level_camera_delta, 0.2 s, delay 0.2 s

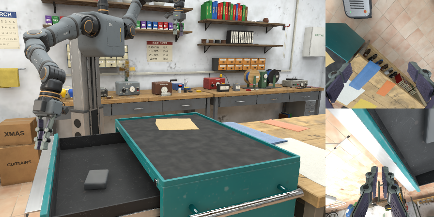R -391 274 756, -8 93 -37, 96 -2 -27, 9. L 103 -148 1710, 0 100 0, 41 0 91, 106. Camera 1268, 0 20 98, 100 0 0

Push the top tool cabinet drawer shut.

R445557495510517499498 L501500500
